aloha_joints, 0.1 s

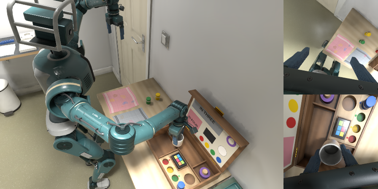R joints 102 58 -113 88 -91 76 -99, 514 -386 143, 9 -11 -99, -78 -63 0, 51. L joints 146 59 -110 111 -54 106 -98, 342 269 412, 1 0 -100, 50 -87 0, 110. Torso joints 406. Base. Camera 193 -824 944, 20 69 -70, 96 -28 0
[2.542, 1.028, -1.919, 1.939, -0.941, 1.857, -1.704, 1.00, 1.784, 1.015, -1.975, 1.534, -1.588, 1.326, -1.733, 0.46, 0.406, 0.000, 0.000, 0.000]

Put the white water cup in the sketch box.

[2.541, 1.028, -1.919, 1.938, -0.941, 1.857, -1.704, 1.00, 1.759, 1.084, -1.970, 1.447, -1.590, 1.306, -1.883, 0.35, 0.406, 0.000, 0.000, 0.000]
